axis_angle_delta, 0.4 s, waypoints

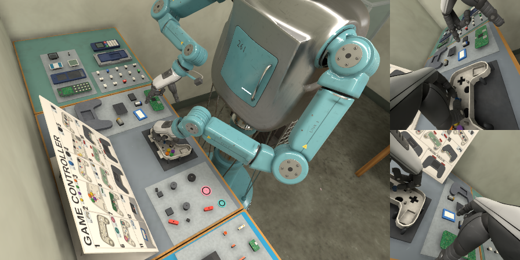R 329 -161 69, 0 1 -100, 95 -31 0, 72, tips 15 -12 123, 15 105 124, 6 44 74. L 397 -8 21, 0 0 -100, -56 83 0, 0, tips 17 -34 107, 19 -55 108, 7 -43 71. Base. Camera 687 462 756, -44 -49 -76, -84 52 15

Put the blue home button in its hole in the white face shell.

right thumb: 0.0 0.0 0.0; index: 0.0 0.0 0.0; middle: 0.0 0.0 0.0
left gripper: 0.5; thumb: 0.0 0.2 0.0; index: -0.1 -0.6 0.0; middle: 0.0 0.0 0.1
base: 0.0 0.0 0.0
